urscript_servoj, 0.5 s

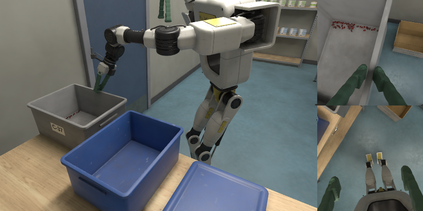R joints 162 -2 -104 92 -69 60 -172, 354 34 541, 0 0 -100, 0 -100 0, 124. L joints 95 4 -84 55 -69 -26 -86, 729 53 185, 45 -5 -89, -59 -77 -25, 14. Torso joints 573. Camera 663 1147 680, -21 -84 -49, -97 24 1
servoj([2.8306, -0.0421, -1.8138, 1.6007, -1.2102, 1.0400, -3.0041]) # right
rq_move(0) # right
servoj([1.6666, 0.0721, -1.4739, 0.9588, -1.2117, -0.4507, -1.5054]) # left
rq_move(227) # left
set_torso([0.573])

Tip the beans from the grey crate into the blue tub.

servoj([2.8315, -0.0423, -1.8137, 1.6004, -1.2105, 1.0406, -3.0044]) # right
servoj([1.6659, 0.0709, -1.4746, 0.9613, -1.2132, -0.4530, -1.5011]) # left
rq_move(147) # left
